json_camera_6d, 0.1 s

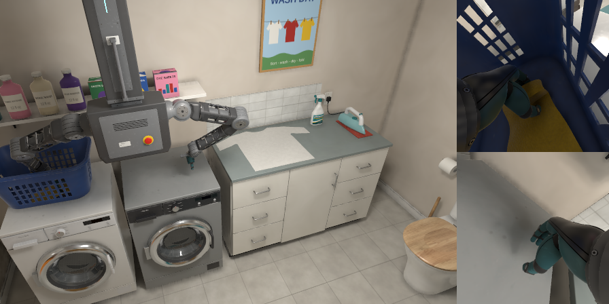R -248 86 2050, 2 82 57, -34 -53 78, 54, tips 15 12 124, 21 81 125, 4 82 125, -13 82 122. L -1036 241 1971, -7 85 52, -87 20 -45, 34, tips 16 -25 123, 21 -71 124, 4 -77 125, -13 -75 122. Base. Camera 2166, -1 -83 -56
{"right": {"position": [-0.248, 0.086, 2.050], "rotation": [-0.942, 0.206, -0.265, -0.335, -0.533, 0.777], "gripper": 0.054, "thumb": [0.015, 0.012, 0.124], "index": [0.021, 0.081, 0.125], "middle": [0.004, 0.082, 0.125], "ring": [-0.013, 0.082, 0.122]}, "left": {"position": [-1.036, 0.241, 1.971], "rotation": [0.491, 0.486, -0.723, -0.868, 0.203, -0.453], "gripper": 0.034, "thumb": [0.016, -0.025, 0.123], "index": [0.021, -0.071, 0.124], "middle": [0.004, -0.077, 0.125], "ring": [-0.013, -0.075, 0.122]}, "base": [0.000, 0.000, 0.000]}

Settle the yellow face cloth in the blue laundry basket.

{"right": {"position": [-0.247, 0.086, 2.050], "rotation": [-0.942, 0.206, -0.265, -0.335, -0.533, 0.777], "gripper": 0.055, "thumb": [0.015, 0.013, 0.124], "index": [0.021, 0.082, 0.125], "middle": [0.004, 0.081, 0.125], "ring": [-0.013, 0.082, 0.122]}, "left": {"position": [-1.036, 0.244, 1.971], "rotation": [0.491, 0.483, -0.725, -0.867, 0.193, -0.459], "gripper": 0.022, "thumb": [0.016, -0.034, 0.122], "index": [0.021, -0.066, 0.124], "middle": [0.004, -0.072, 0.125], "ring": [-0.013, -0.070, 0.122]}, "base": [0.000, 0.000, 0.000]}
